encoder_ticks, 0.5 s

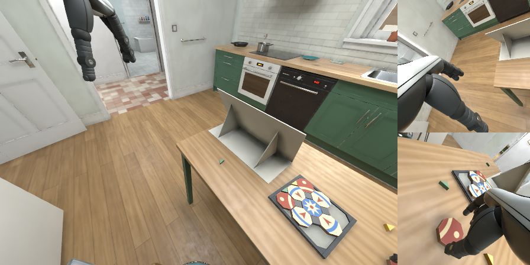R joints -26 55 44 88 98 -92 -87, 274 -540 46, 0 0 -100, 44 90 0, 45, tips 15 5 124, 15 88 125, 6 44 74. L joints 122 50 -56 114 92 -115 61, 401 236 468, 0 0 -100, -100 0 0, 96, tips 15 12 123, 21 -106 124, 4 -106 125. Torso joints 298. Base. Camera 154 16 541, 73 14 -67, 19 -98 0
1755,2675,2550,3053,3168,999,1060,45,15,5,124,15,88,125,6,44,74,3441,2621,1407,3340,3099,736,2747,96,15,12,123,21,-106,124,4,-106,125,298,0,0,2048

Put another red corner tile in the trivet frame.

1778,2665,2501,3019,3152,1026,1025,41,15,9,124,15,83,125,6,44,74,3441,2621,1407,3341,3099,736,2747,96,15,12,123,21,-106,124,4,-106,125,298,0,0,2048
